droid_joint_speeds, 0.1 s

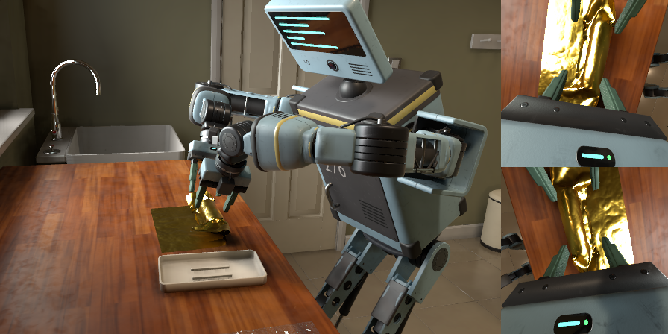R joints 127 49 -94 122 -95 64 -1, 488 -125 75, 31 35 -88, 94 -27 22, 62. L joints 131 22 -100 96 -74 56 -39, 519 -25 73, 8 -46 -88, -94 27 -23, 62. Torso joints 389. Camera 1014 936 495, -51 -81 -29, -85 52 4

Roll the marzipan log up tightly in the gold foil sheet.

[-0.03, 0.03, -0.12, 0.44, -0.82, 0.01, 0.48, 0.44, 0.17, 0.17, -0.29, 0.57, -0.70, -0.57, 0.52, 0.44, 0.004]
